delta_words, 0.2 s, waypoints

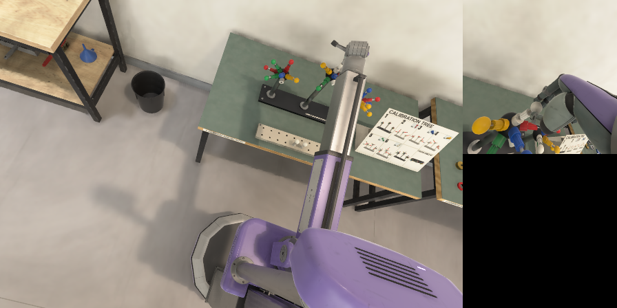R 691 807 781, 19 97 13, 64 -22 74, 16, tips 15 32 121, 23 64 123, 6 61 122, -8 29 64, -17 31 56. Base. Camera 1960, 19 92 34, 98 -20 0

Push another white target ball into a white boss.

R left 1 down 2 tipaway 0 close 15t504529486i497482495m499486493r500500499l501500502 B500500500
